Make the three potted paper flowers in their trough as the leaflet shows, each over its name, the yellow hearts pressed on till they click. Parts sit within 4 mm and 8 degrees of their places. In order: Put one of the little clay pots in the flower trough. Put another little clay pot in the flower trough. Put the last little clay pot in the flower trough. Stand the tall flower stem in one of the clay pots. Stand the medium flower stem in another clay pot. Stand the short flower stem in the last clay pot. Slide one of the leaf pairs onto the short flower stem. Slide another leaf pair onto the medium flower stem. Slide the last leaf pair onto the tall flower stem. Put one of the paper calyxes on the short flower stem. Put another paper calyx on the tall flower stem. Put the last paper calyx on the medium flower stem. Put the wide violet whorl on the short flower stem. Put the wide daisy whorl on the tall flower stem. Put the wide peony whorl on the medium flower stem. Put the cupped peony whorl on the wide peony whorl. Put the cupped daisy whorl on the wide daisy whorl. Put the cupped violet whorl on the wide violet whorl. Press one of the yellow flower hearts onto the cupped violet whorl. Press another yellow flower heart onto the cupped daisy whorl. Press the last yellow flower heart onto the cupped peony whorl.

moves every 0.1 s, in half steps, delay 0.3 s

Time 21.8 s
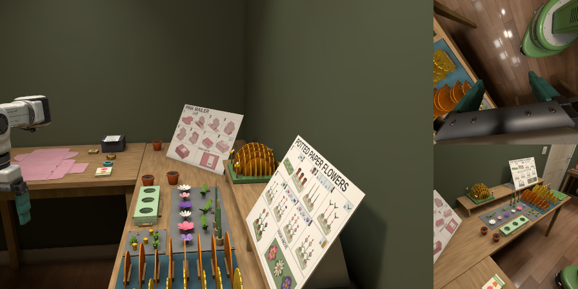C518 R373612454500600500401500513094e359564538

hold
B501500500
B505498499
B511496497
B517495496
B521494495
B526492493
B530490492
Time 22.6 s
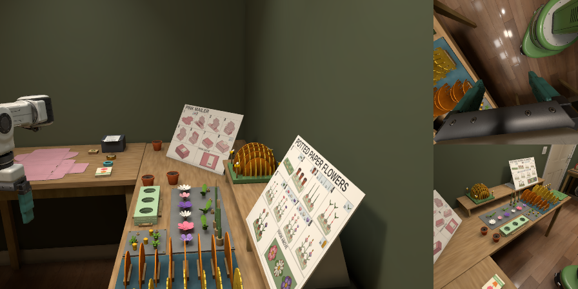C518 R375612456500600500401500514094e360564540

B534489492
B538488491
B542487490
B544486489
B546485488
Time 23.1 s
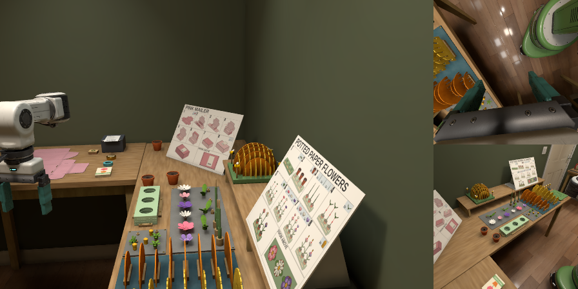C518 R382612468500600500401500516094e369564551

B547485488
B548485488
B549484488
B548484488
B547485488
